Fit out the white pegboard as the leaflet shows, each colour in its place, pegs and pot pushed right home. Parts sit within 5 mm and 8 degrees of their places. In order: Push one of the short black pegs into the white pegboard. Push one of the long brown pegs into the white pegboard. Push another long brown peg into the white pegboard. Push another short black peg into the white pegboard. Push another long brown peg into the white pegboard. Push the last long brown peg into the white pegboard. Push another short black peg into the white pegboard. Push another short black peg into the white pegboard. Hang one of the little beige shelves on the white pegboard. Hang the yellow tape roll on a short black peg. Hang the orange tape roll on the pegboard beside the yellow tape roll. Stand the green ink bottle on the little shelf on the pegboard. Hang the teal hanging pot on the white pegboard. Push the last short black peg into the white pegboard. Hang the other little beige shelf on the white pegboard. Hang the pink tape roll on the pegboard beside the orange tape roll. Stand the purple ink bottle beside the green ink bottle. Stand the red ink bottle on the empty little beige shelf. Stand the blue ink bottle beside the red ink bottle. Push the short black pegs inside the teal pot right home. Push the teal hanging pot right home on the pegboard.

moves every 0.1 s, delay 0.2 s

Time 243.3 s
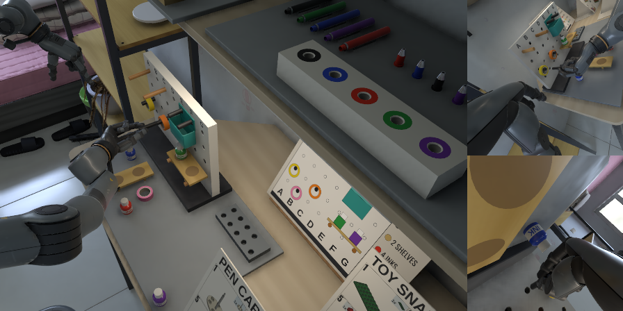C547 R433707475581501559444533576000t517538623i524551623m506558625r486543556e420655352 L381684508500600501400500508070t517513622i529395624m506456575r487460566e274614484

hold
hold
hold
hold
hold
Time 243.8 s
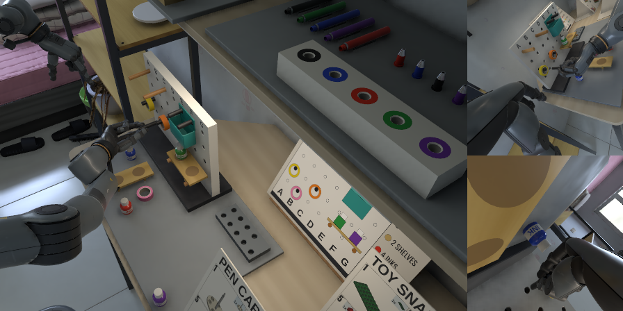C547 R433707475581501559444533576001t517537623i524552624m506558625r486543556e420655352 L381684508500600501400500508070t517513622i529395624m506456575r487460566e274614484

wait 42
Rt500508498
hold
hold
hold
hold
hold
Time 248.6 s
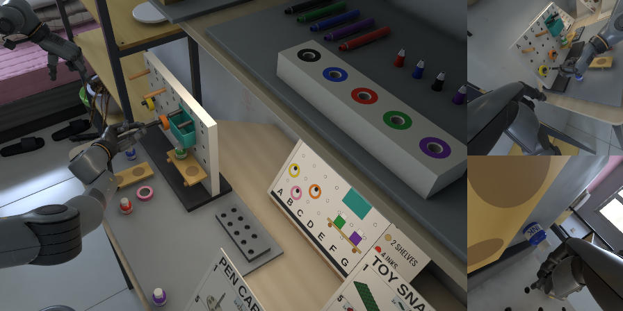C547 R433707475581501559444533576001t517537623i524552624m506558625r486543556e420655352 L381684508500600501400500508070t517513622i529395624m506456575r487460566e274614484

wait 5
R505500501
R509501503
R509501503
R507501503
R507500503
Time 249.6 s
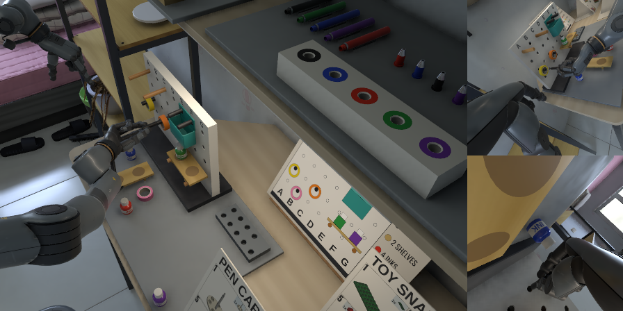C547 R436708476581501559444533576001t517537623i524552624m506558625r486543556e419655353 L381684508500600501400500508070t517513622i529395624m506456575r487460566e274614484

R505500503
R506500504
R505500504
R503500502
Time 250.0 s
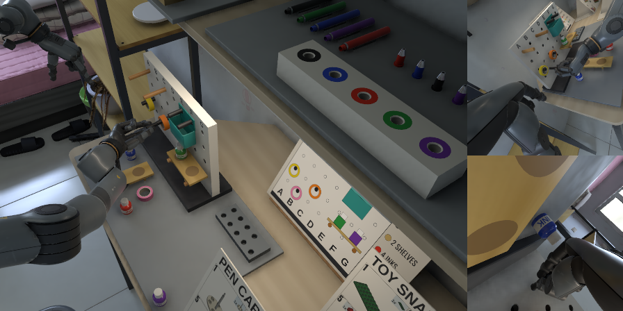C547 R438708477581501559444533576001t517537623i524552624m506558625r486543556e419656353 L380684508500600501400500508070t517513622i529395624m506456575r487460566e274614484

hold
hold
R500499500
hold
Rt498509497
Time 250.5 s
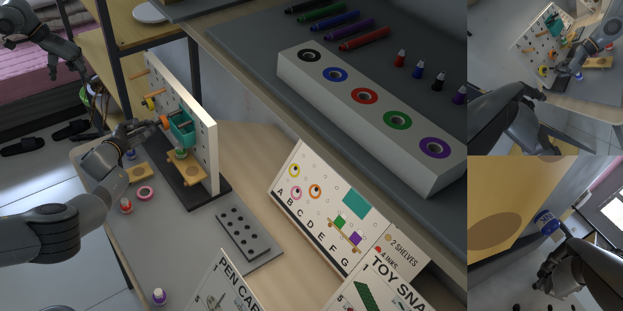C547 R439708478581501559444533576001t517537623i524552624m506558625r486543556e419656354 L380684508500600501400500508070t517513622i529395624m506456575r487460566e274614484

R500500500
hold
hold
hold
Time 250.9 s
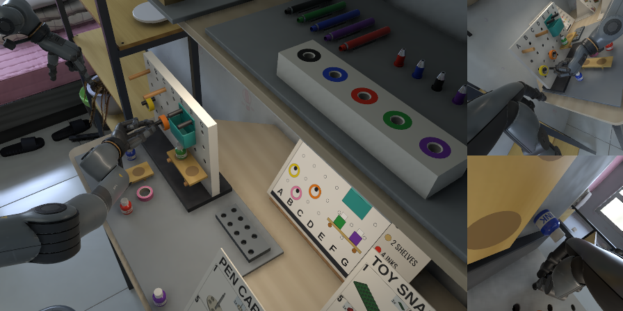C547 R439708478581501559444533576001t517537623i524552624m506558625r486543556e419656354 L381684508500600501400500508070t517513622i529395624m506456575r487460566e274614484

hold
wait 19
Rt500509497
hold
hold
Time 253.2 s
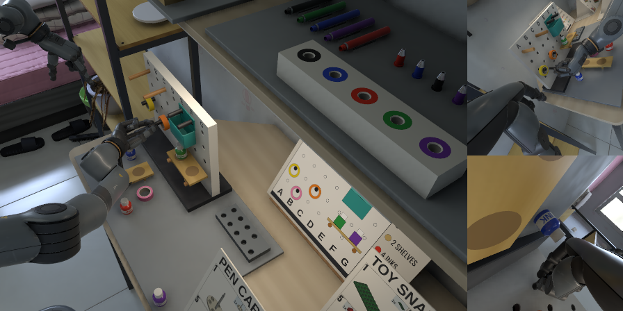C547 R439708478581501559444533576001t517537623i524552624m506558625r486543556e419656354 L381684508500600501400500508070t517513622i529395624m506456575r487460566e274614484

hold
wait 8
R502500502
R505500504
R506499504
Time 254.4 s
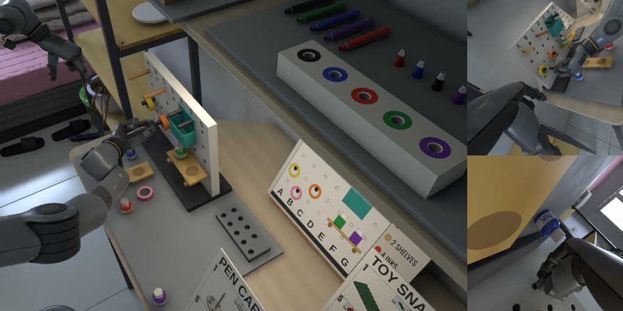C547 R439708479581501559444533576001t517537623i524552624m506558625r486543556e418656354 L381684508500600501400500508070t517513622i529395624m506456575r487460566e274614484

R506499504e499498504
Re500497504
Rt499508497i500497498
Rt499510497i500496498m500490495
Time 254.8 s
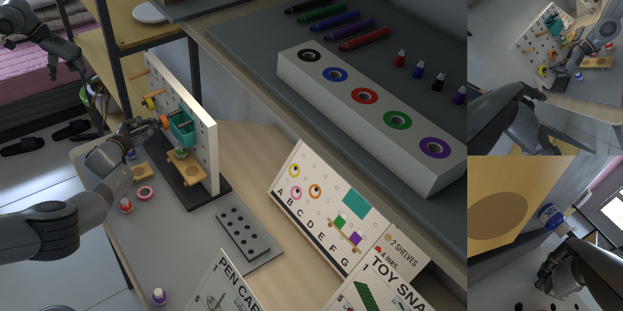C547 R441708480581501559444533576001t517537623i524552624m506557624r486543556e418656356 L380684508500600501400500508070t517513622i529395624m506456575r487460566e274614484

Rt499512496i500496498m500489495
Rt499513496
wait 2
Rt499510497i500499500m500491496
Rt500503499m500497499
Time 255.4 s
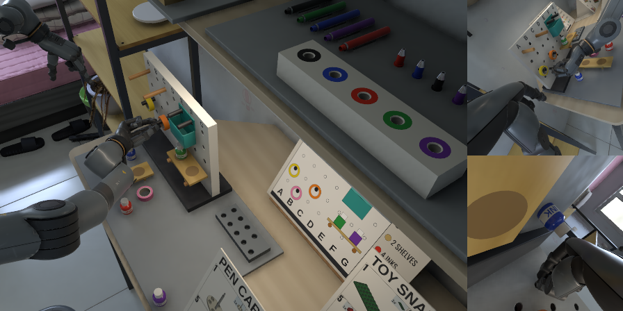C547 R441708480581501559444533576000t517537623i524550623m506557624r486543556e418656356 L380684508500600501400500508070t517513622i529395624m506456575r487460566e274614484

Rt500499500i500501500m500501500
Rt500499500i500502500m500501500
R501500500500500499500t500498500i500503500m500502500
Ri500503500m500502499
R500500500t500494500i501508501m500506500r500499502
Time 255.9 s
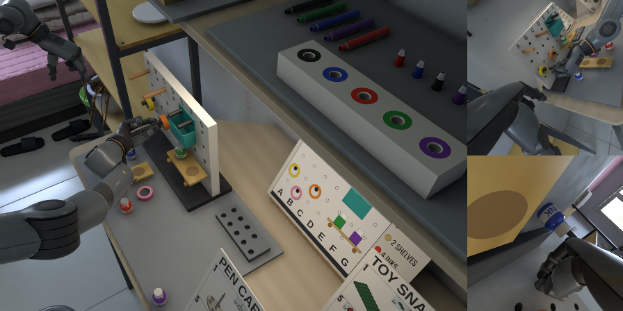C547 R441708480581501559444533576002t517535624i524550623m506559625r486543556e418656356 L380684508500600501400500508070t517513622i529395624m506456575r487460566e274614484

Rt499490500i501514501m500510500r500499505
Ri501514502m500508501r500499505
Rm500504500r500499505
Rt500498500r500499505
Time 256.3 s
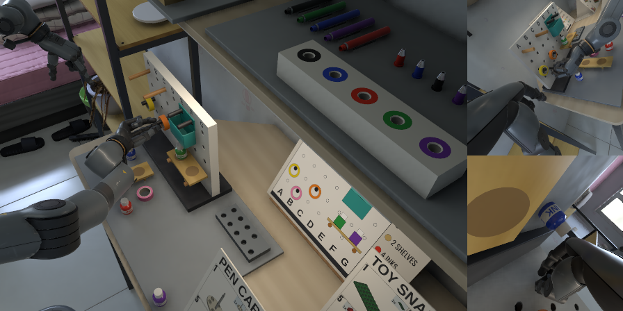C547 R442708480581500559444534576019t517528624i525561624m506566624r487542559e418656356 L380684508500600501400500508070t517513622i529395624m506456575r487460566e274614484

Ri500502500r500499504
R499500499r500499504
R493500494
R486499490500500501500
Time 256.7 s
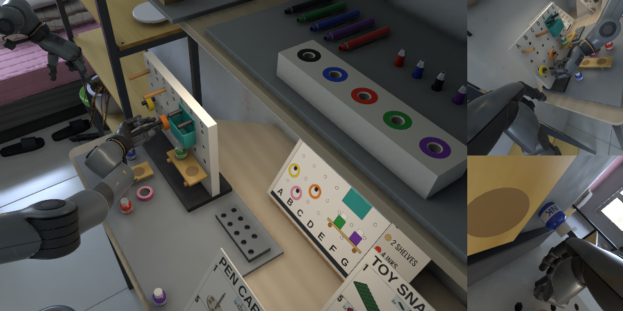C547 R442708480581500559444534576027t517525624i525568625m506568624r487541565e418656356 L381684508500600501400500508070t517513622i529395624m506456575r487460566e274614484

R484499489501502502500
R484499491502505503500
R484498491502509506500
R483497491502513508500
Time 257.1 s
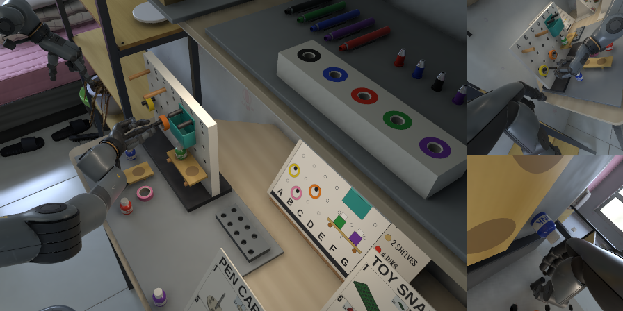C547 R436707476582502557445532577027t517525624i525569625m506568624r487540567e419656353 L381684508500600501400500508070t517513622i529395624m506456575r487460566e274614484

R483496491501515509500
R483495491499515510500e496500507
R484493491498515511500e497497508
R485491491497514512500
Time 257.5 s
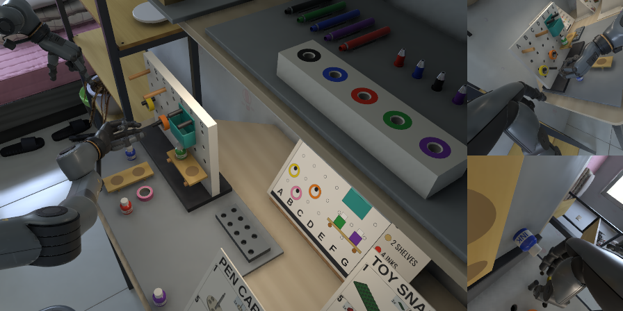C547 R429706472590512541457524587027t517525624i525569625m506568624r487540567e418657354 L381684508500600501400500508070t517513622i529395624m506456575r487460566e274614484

R488491491495513513500
R491490491494512513500
R493489490494511514500
R495488489494509515500
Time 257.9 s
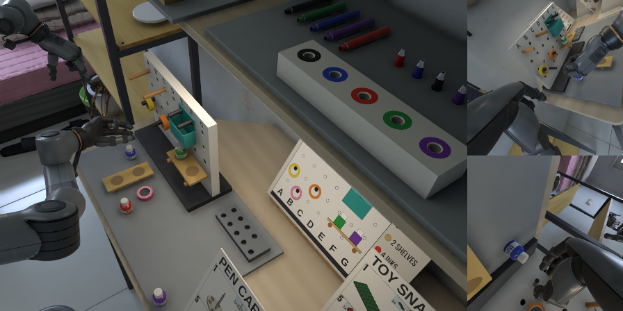C547 R424704467593531521471523593027t517525624i525569625m506568624r487540567e418655356 L380684508500600501400500508070t517513622i529395624m506456575r487460566e274614484

R498489489495507516500
R501489489495506517500
R503490488495505517500
R505491488495504517500
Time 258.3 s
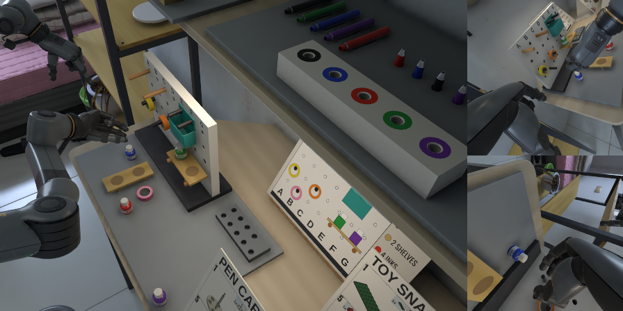C547 R421700462585553507477525594027t517525624i525569625m506568624r487540567e420653354 L380684508500600501400500508070t517513622i529395624m506456575r487460566e274614484

R505494487496502518500e508491487
R506495486496501519500
R507495486497501519500
R508498486497500518500
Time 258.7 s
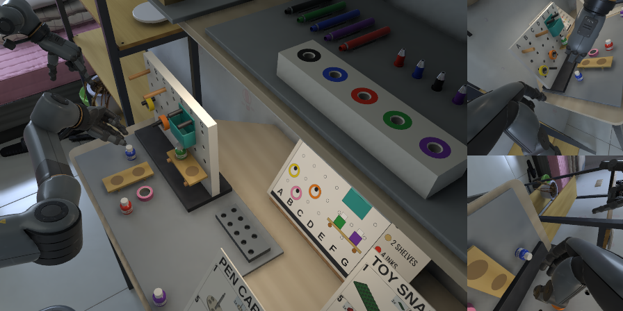C547 R423697456568574499475525593027t517525624i525569625m506568624r487540567e423649348 L380684508500600501400500508070t517513622i529395624m506456575r487460566e274614484

R508500485498499518500
R508503485498498519500
R508506486499497519500
R508509485499497518500
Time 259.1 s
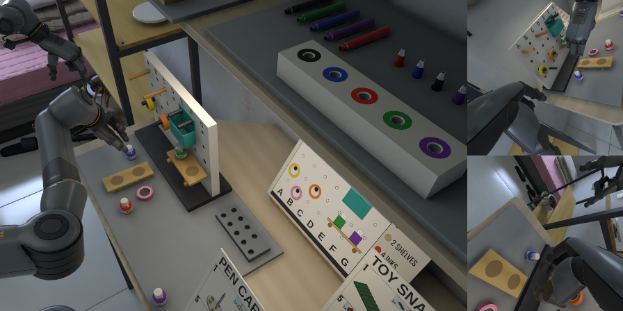C547 R425697450548588496468521593027t517525624i525569625m506568624r487540567e425649343 L380684508500600501400500508070t517513622i529395624m506456575r487460566e274614484

R507513486500496518500
R506518487500496518500
R505521488501496516500
R502522490502496513500
